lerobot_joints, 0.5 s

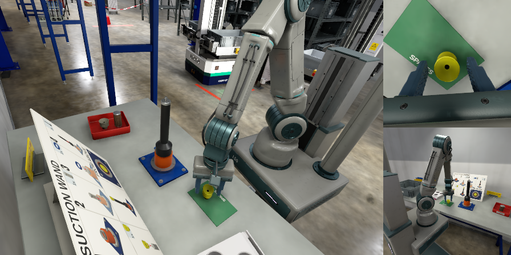R joints 30 18 41 138 -23 30 151, 382 45 39, 0 1 -100, 86 -51 -1, 56. Torso joints 446. Base. Camera 674 352 569, -44 -68 -59, -87 47 11
{"j1.pos": 29.7, "j2.pos": 18.3, "j3.pos": 41.1, "j4.pos": 138.2, "j5.pos": -23.2, "j6.pos": 30.0, "j7.pos": 151.3, "grip.pos": 50, "t1.pos": 445.8, "forward.pos": 0.0, "left.pos": 0.0, "turn_left.pos": 0.0}

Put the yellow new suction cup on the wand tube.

{"j1.pos": 27.0, "j2.pos": 20.2, "j3.pos": 38.5, "j4.pos": 138.6, "j5.pos": -25.9, "j6.pos": 27.9, "j7.pos": 153.9, "grip.pos": 51, "t1.pos": 445.8, "forward.pos": 0.0, "left.pos": 0.0, "turn_left.pos": 0.0}
